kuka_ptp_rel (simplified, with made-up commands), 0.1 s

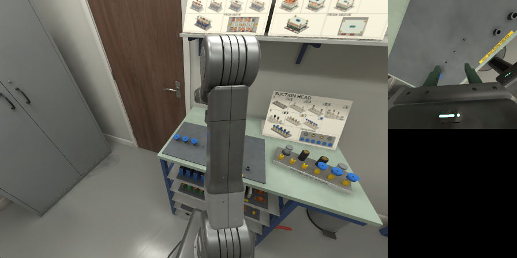R joints -26 31 87 0 63 73, 515 153 1021, 0 0 -100, -72 -69 0, 60. Torso joints 480. Base. Camera -89 31 1533, 73 28 -63, 36 -93 0

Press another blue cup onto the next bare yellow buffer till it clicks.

PTP_REL {A1 -2.22, A2 1.44, A3 -1.12, A4 0.18, A5 -0.31, A6 1.47}
